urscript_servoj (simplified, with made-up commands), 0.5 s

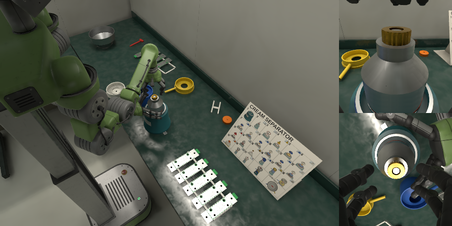R joints -33 -9 79 44 118 151 0, 449 40 1071, 0 0 -100, -87 49 0, 60, tips 18 -38 147, 18 38 147, -18 38 147, -18 -38 147. L joints -46 -33 13 96 70 45 3, 448 40 975, 99 -13 -10, -13 -99 0, 126, tips 19 99 129, 18 -100 130, -18 -101 129, -18 101 129. Torso joints 836. Base. Camera 58 -735 1919, 34 54 -77, 83 -55 -2
right: servoj([-0.5719, -0.1598, 1.3750, 0.7763, 2.0512, 2.6326, -0.0068])
right: rq_move(134)
right: set_thumb([0.018, -0.038, 0.147])
right: set_index([0.018, 0.038, 0.147])
right: set_middle([-0.018, 0.038, 0.147])
right: set_ring([-0.018, -0.038, 0.147])
left: servoj([-0.8083, -0.5717, 0.2243, 1.6741, 1.2242, 0.7928, 0.0555])
left: rq_move(0)
left: set_thumb([0.019, 0.099, 0.129])
left: set_index([0.018, -0.100, 0.130])
left: set_middle([-0.018, -0.101, 0.129])
left: set_ring([-0.018, 0.101, 0.129])
set_torso([0.836])
set_base([0.000, 0.000, 0.0000])

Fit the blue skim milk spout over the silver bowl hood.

right: servoj([-0.5270, -0.2013, 1.3948, 0.7857, 2.0735, 2.6059, 0.0207])
left: servoj([-0.8953, -0.6066, 0.2118, 1.6904, 1.1951, 0.8962, 0.0546])
left: set_thumb([0.019, 0.093, 0.134])
left: set_index([0.018, -0.094, 0.134])
left: set_middle([-0.018, -0.094, 0.134])
left: set_ring([-0.018, 0.094, 0.134])
set_torso([0.842])
